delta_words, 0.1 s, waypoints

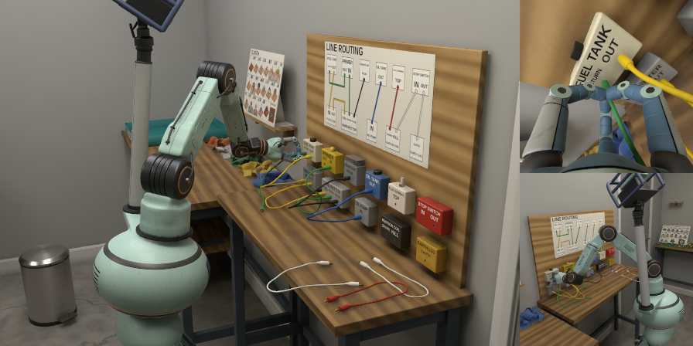R 143 557 2051, 91 24 33, -23 97 -9, 0, tips 0 -6 131, 6 3 130, -6 3 131. Base. Camera 714, -1 29 96, 100 2 0

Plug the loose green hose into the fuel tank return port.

R left 19 up 7 near 2 ccw 1 open 29t500482504i515509502m485509502 B500500500
